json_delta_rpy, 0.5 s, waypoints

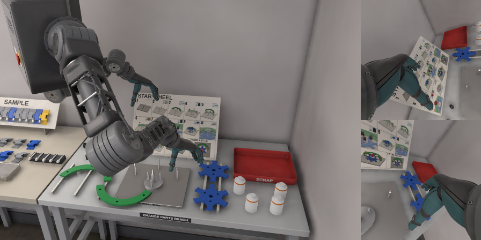R 364 -285 147, 1 -1 -100, 100 0 1, 96, tips 15 -12 123, 21 106 124, 4 106 125, -13 107 122. L 361 37 288, 1 -1 -100, -100 0 -1, 96, tips 15 12 123, 21 -106 124, 4 -106 125, -13 -107 122. Base. Camera -156 -1100 860, 46 75 -48, 85 -53 0

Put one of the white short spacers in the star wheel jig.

{"right": {"position": {"x": 0.6, "y": 0.0, "z": 0.3}, "rotation": {"roll": 0.1, "pitch": 0.0, "yaw": 0.0}, "thumb": {"thumb_x": 0.0, "thumb_y": 0.1, "thumb_z": 0.0}, "index": {"index_x": 0.0, "index_y": -0.1, "index_z": 0.0}, "middle": {"middle_x": 0.0, "middle_y": -0.1, "middle_z": 0.0}, "ring": {"ring_x": 0.0, "ring_y": -0.1, "ring_z": 0.0}}, "left": {"position": {"x": 0.6, "y": -0.6, "z": 0.1}, "rotation": {"roll": 0.0, "pitch": 0.1, "yaw": 0.0}, "thumb": {"thumb_x": -0.1, "thumb_y": -0.1, "thumb_z": 0.0}, "index": {"index_x": 0.0, "index_y": 0.1, "index_z": 0.0}, "middle": {"middle_x": 0.0, "middle_y": 0.1, "middle_z": 0.0}}, "base": {"forward": 91.6, "left": -79.3, "turn_left": 15.3}}
